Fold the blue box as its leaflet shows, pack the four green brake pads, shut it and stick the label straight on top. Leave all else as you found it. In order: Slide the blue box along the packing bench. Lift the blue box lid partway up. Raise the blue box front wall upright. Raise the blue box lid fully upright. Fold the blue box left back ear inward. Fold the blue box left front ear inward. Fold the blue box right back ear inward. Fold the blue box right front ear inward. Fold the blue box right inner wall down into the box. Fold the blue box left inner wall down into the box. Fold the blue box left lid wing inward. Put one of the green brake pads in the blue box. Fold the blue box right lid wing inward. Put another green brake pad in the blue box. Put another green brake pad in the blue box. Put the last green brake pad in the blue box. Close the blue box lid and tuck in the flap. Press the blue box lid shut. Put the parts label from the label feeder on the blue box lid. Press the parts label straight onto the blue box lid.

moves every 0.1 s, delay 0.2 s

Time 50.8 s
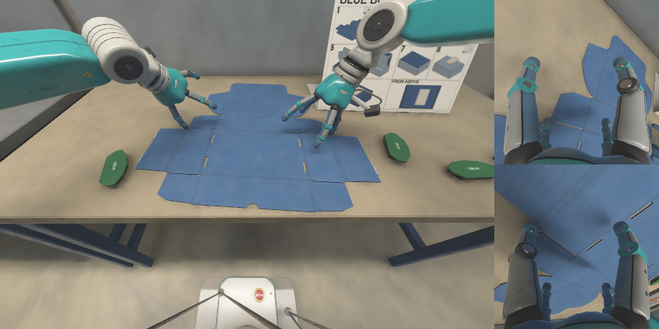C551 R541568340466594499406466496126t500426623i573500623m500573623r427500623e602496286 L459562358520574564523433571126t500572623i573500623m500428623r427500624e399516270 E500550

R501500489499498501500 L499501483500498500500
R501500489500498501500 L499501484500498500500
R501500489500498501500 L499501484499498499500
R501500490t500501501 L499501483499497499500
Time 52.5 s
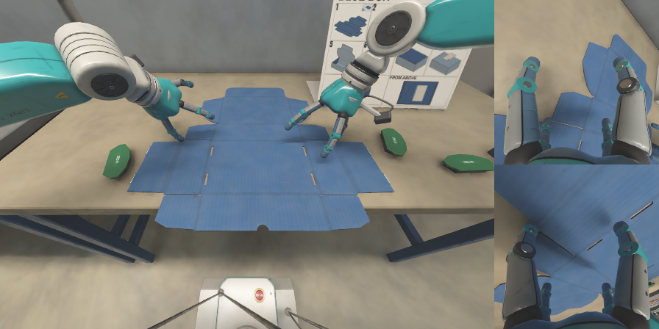C551 R542568331467594497406467490126t500427623i573500623m500573623r427500623e608495283 L458562344517575564518433572126t500572623i573500623m500429624r427500624e394520262 E500550

B483500499
Rt500499500
L500502501m500494497
hold
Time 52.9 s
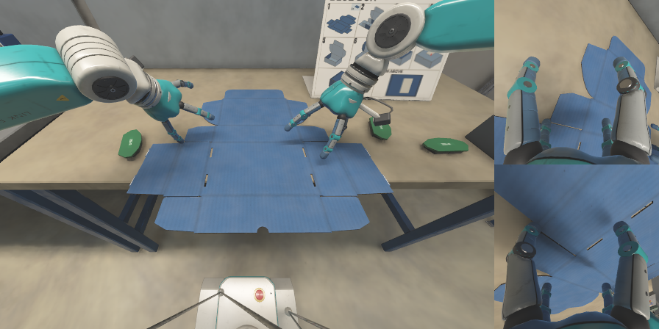C551 R542568332466594497406466490126t500429623i573500623m500573623r427500623e608496284 L458562344516574565518433572126t500572623i573500623m500426623r427500624e394520263 E500550

Rt500499500 L500502499500500500500
Lm500494497
Rt500498500 Lm500494497
hold
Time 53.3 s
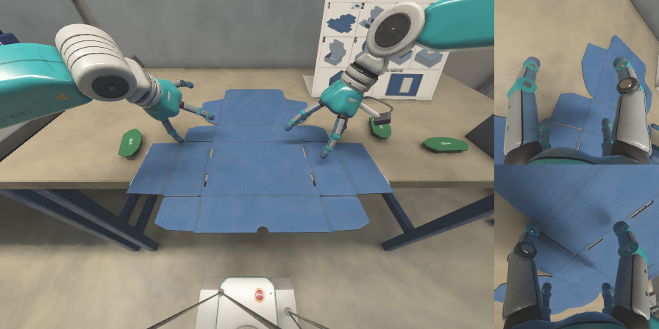C551 R542568331467594497406466490126t500429624i573500623m500573623r427500623e608496283 L458562344516575565518433572126t500572623i573500623m500427623r427500624e395520263 E500550

R501501499t500498499
Lm500495498
R500498500500500500500t500497498 L500498500500500500500t500497500i498500500m500500499r503500500
R499492501 L498488503t500489500i489500500m500511500r511500500
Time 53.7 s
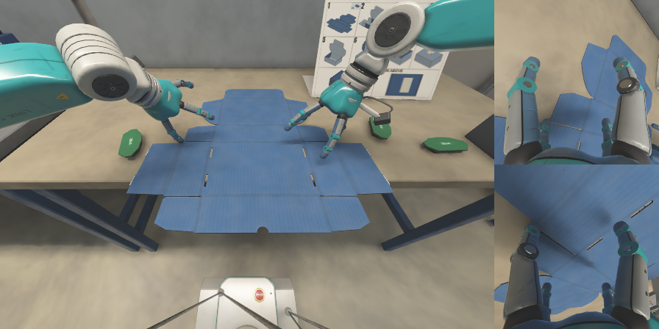C551 R542568331467594497406466490126t500429624i573500623m500573623r427500623e608496283 L458562344516575564518434572126t500572623i573500623m500426623r427500624e395520263 E500550

R497484502 L495476507t500488500i489500500m500513501r511500500
R495483500501498500500t500501500 L495477506503505498500t500490499i490500499m500513500r509500499
R493487497501496498500t500501501 L497488503505510497500t500494500i490500499m500512500r509500499
R490494493501494497500t500501501 L497496501506513496500t500495500i496500500m500510500r509500500
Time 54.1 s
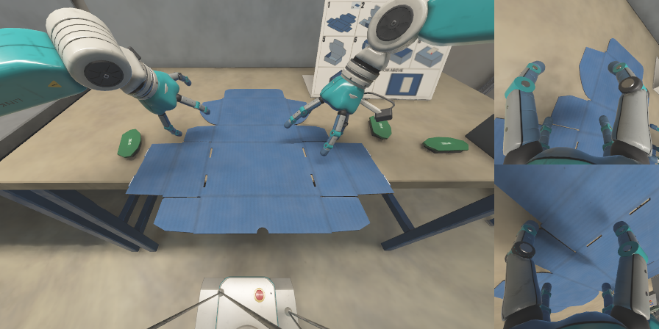C551 R541565332467594497406467491126t500426622i573500623m500573623r427500623e608494284 L457558345516575564519434573114t500563624i563500624m500435623r437500624e393518264 E500550

R487498490502492497500 L497498500507515496500t500496500i495500500m500505500r504500500
R487500489502491496500 L497498499507515495500t500495500i496500500m500503500r504500500
R487500488502491495500 L498498499506515495500t500500501i489500500m500510500r509500500
R487501488502491496500 L498498500506515496500t500503500i499500500m500501500r501500500
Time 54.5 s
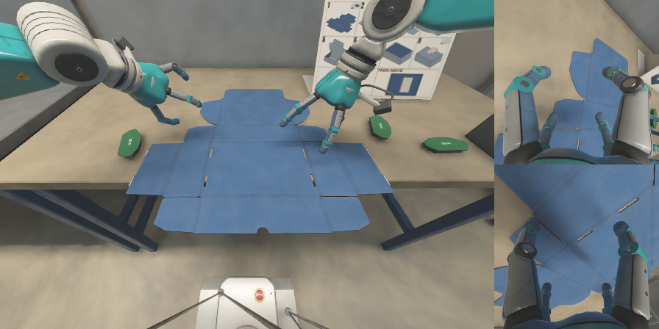C551 R537563329471595496406470481126t500427623i573500623m500573623r427500623e606493286 L456555347532568566528427562095t500555623i555500623m500447623r446500624e387514262 E500550

R488501488502491496500 L498498500507515496500t500499500i496500500m500504500r504500500
R488501488502491496500 L499498500507516495500i503500500m500496500r497500500
R487501488502491496500 L500498499506516495500t500497500m500497500e490462519
R489501490501493496500 L503498499505513496500e497453528
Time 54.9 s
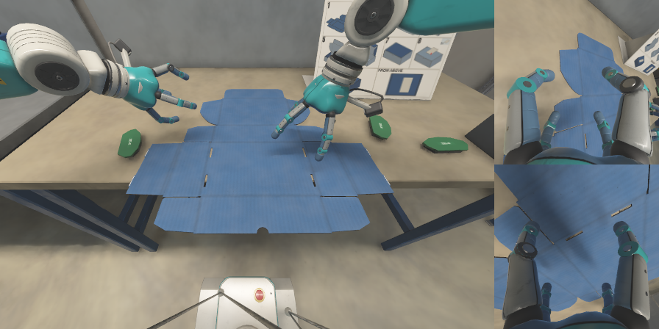C551 R532564324478597495408477468126t500427623i573500623m500573623r427500623e602493288 L456555347551559562535419547090t500555624i550500623m500451623r450500624e380508261 E500550

R493500493501495497500 L500498500504508497500
R495499494501495498500 L496498501504506498500
R494499493501495498500 L495498500503506498500
R492499492501495498500 L497498501504509497500e519468524
